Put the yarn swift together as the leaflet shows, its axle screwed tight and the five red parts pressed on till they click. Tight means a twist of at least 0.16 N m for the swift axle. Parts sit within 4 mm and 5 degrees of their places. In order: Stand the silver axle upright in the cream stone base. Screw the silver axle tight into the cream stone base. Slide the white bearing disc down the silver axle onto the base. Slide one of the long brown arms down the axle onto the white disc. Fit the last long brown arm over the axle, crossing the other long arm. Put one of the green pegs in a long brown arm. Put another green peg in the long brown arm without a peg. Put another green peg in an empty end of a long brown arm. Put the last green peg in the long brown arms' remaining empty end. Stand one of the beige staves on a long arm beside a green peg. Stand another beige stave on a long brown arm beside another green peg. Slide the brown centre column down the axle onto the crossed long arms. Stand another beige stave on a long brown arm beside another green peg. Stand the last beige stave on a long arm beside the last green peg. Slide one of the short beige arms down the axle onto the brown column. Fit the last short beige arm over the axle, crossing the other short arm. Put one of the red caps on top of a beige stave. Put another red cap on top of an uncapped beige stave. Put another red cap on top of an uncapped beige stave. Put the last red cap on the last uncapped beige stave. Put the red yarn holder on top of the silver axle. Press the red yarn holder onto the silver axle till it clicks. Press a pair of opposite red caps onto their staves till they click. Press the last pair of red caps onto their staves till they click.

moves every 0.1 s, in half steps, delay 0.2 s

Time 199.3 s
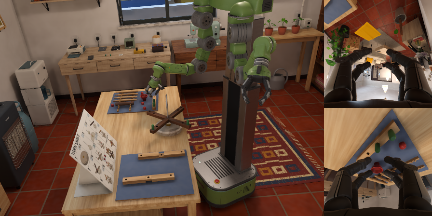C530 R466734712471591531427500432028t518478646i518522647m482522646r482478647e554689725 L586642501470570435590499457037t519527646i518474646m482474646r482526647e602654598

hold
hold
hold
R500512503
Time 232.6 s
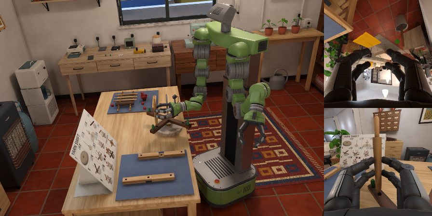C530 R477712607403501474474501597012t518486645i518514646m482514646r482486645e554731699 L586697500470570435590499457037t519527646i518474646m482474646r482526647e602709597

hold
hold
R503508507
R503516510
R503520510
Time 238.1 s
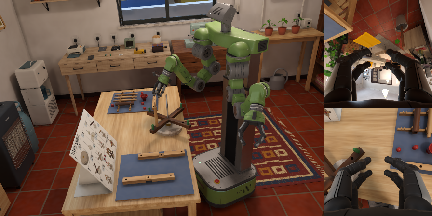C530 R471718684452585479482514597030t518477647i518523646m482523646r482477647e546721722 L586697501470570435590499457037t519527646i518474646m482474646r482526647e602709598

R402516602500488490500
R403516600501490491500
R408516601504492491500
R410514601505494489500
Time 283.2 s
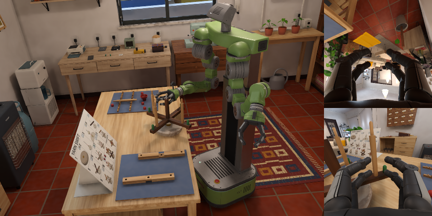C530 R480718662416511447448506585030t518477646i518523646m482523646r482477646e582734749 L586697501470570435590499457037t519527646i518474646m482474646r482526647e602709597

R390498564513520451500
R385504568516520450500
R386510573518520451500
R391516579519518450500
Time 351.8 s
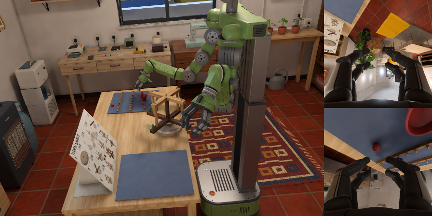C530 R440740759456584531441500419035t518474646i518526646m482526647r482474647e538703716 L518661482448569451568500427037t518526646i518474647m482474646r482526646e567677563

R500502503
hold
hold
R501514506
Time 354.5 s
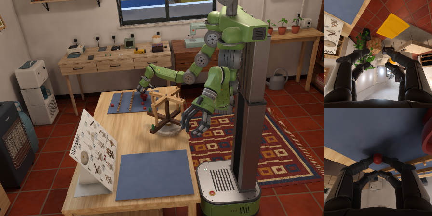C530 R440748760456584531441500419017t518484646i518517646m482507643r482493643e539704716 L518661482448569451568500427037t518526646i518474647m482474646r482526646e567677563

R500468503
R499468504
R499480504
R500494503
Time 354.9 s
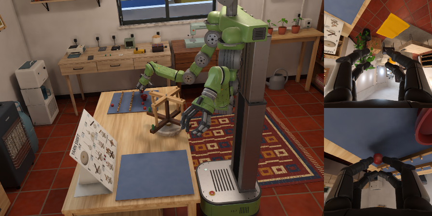C530 R440741760456584531441500419017t518484646i518517646m482507643r482493643e538703716 L518661482448569451568500427037t518526646i518474647m482474646r482526646e567677563

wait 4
R499504502
hold
hold
hold
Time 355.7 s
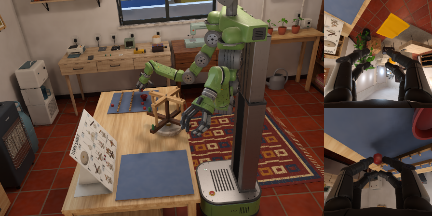C530 R440741760456584531441500419017t518484646i518517646m482507643r482493643e538703716 L518661482448569451568500427037t518526646i518474647m482474646r482526646e567677563

R500480500500498500500
R503456492
R509436467499496502500
R516428437499492502500
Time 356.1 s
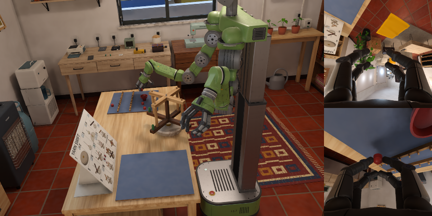C530 R440736759456584531442500418017t518484646i518517646m482507643r482493643e537703716 L518661482448569451568500427037t518526646i518474647m482474646r482526646e567677563

R522428408499488502500
R525434390500488500500
R526444378500488500500
R527450374499486502500
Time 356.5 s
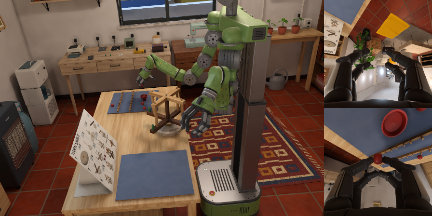C530 R444720738452583528449499414017t518484646i518517646m482507643r482493643e540705710 L518661482448569451568500427037t518526646i518474647m482474646r482526646e567677563

R525456373497482500500
R524456374498480499500
R527454374498476499500
R531452375498472499500
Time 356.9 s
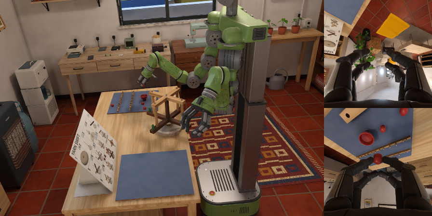C530 R449710711448583521460499408017t518484646i518517646m482507643r482493643e543705702 L518661482448569451568500427037t518526646i518474647m482474646r482526646e567677563

R529450381500470497500
R527450384500470497500
R526450385500468497500e477476446
R527450384500468497500e473474441
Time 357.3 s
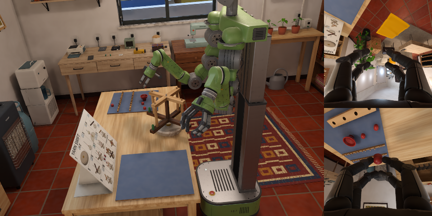C530 R455699686446583511480499402017t518484646i518517646m482507643r482493643e542703695 L518661482448569451568500427037t518526646i518474647m482474646r482526646e567677563

R526448378500468497500
R527446374500470497500
R529448373500474497500
R533450376498476499500
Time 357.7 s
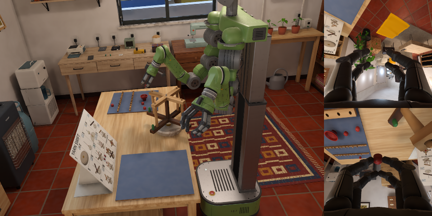C530 R460687659446584499501500400017t518484646i518517646m482507643r482493643e538697685 L518661482448569451568500427037t518526646i518474647m482474646r482526646e567677563

R534454377498478499500
R535458380498482499500
R535462380498484499500
R533466379498486499500
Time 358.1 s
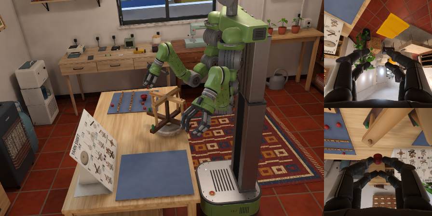C530 R466678633447585492515500401017t518484646i518517646m482507643r482493643e538687673 L518661482448569451568500427037t518526646i518474647m482474646r482526646e567677563

R532480387497488500500
R528500402497490500500
R521524434497490500500
R511542464
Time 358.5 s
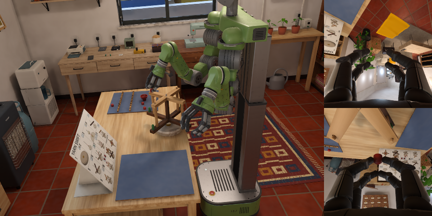C530 R471675612449585488522499402017t518484646i518517646m482507643r482493643e538681660 L518662482448569451568500427037t518526646i518474647m482474646r482526646e567677563

R507548487498496499500
R506540499
R504524505
Re518474503
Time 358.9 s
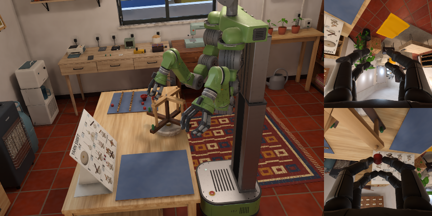C530 R473683606449585486525499403017t518484646i518517646m482507643r482493643e539687658 L518661482448569451568500427037t518526646i518474647m482474646r482526646e567677563

Re518468498
Re518468498
hold
hold
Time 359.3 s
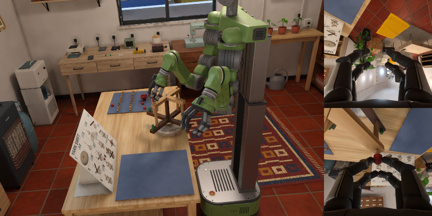C530 R473685606449585486525499403017t518484646i518517646m482507643r482493643e540688659 L518661482448569451568500427037t518526646i518474647m482474646r482526646e567677563

R505506511499500502500
R508510513
R509514511500500503500
R507514507
R504516505
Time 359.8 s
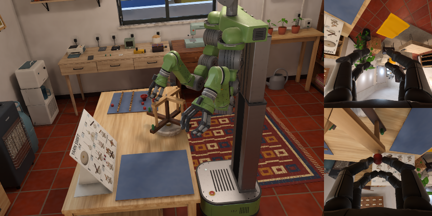C530 R473686607449585486525499403017t518484646i518517646m482507643r482493643e541690660 L518661482448569451568500427037t518526646i518474647m482474646r482526646e567677563

R502514504
R502508504
hold
hold
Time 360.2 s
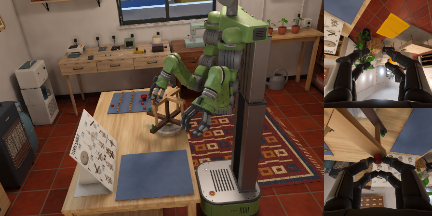C530 R473689607448584486525499403017t518484646i518517646m482507643r482493643e542692661 L518661482448569451568500427037t518526646i518474647m482474646r482526646e567677563

Rt500505498i500491497
Rt500502499i500497499m500499500r500501500
Rt500499500i500501500m500501500r500499500
Rt500499500m500502500
Rt500498500i500502500m500502500r500498500
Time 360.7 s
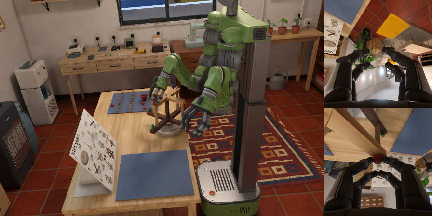C530 R474689607448584486525499403019t518483646i518518646m482508643r482492643e542692661 L518661482448569451568500427037t518526646i518474647m482474646r482526646e567677563

Rt500498500i500502500m500503500r500497500
Rt500494500i500506500m500508501r500491501
Rt500494500i500506500m500513502r500487502
Rm500513502r500487502
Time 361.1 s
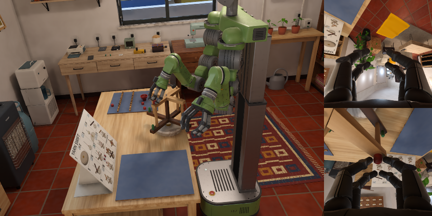C530 R474689607448584486525499403028t518478646i518522646m482513644r482487644e542692661 L518661482448569451568500427037t518526646i518474647m482474646r482526646e567677563

Rm500509502r500491502
R502498504m500505501
R502480504m500503501r500497501
R501460506
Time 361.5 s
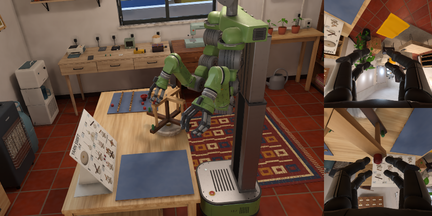C530 R474689607448584486525499403034t518475646i518525646m482524646r482476646e542692661 L518661482448569451568500427037t518526646i518474647m482474646r482526646e567677563

R498446516499508502500t500499500
R493444530499516502500
R482458559499526502500
R473478589499536502500
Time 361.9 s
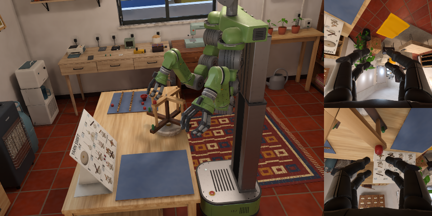C530 R472679609447584488520499402035t518475646i518525646m482525646r482475646e539686659 L518661482448569451568500427037t518526646i518474647m482474646r482526646e567677563

R467502614499544502500
R467520624498546503500
R468534627496546502500
R468540623496546502500
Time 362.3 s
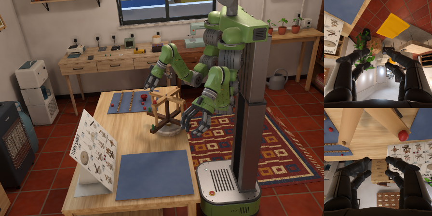C530 R466678631444583503491497400035t518474646i518525646m482525646r482475646e538686666 L518661482448569451568500427037t518526646i518474647m482474646r482526646e567677563

R472550621494546501500
R476558616494546501500
R480564614497548500500
R483568613500548503500
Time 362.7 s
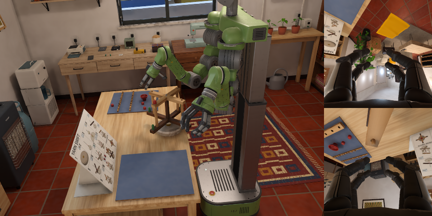C530 R460687656447583517460493409035t518474646i518525646m482525646r482475646e537694676 L518661482448569451568500427037t518526646i518474647m482474646r482526646e567677563

R481572612504550501500
R478574610507552500500
R475572607512554501500
R472572608516554502500
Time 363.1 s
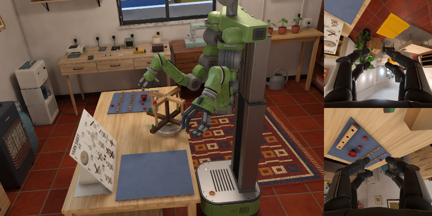C530 R455703682458582539427494432035t518474646i518525646m482525646r482475646e538700684 L518661482448569451568500427037t518526646i518474647m482474646r482526646e567677563

R471574609518554503500
R471578609519552504500
R472584603519552504500
R473590592519548504500
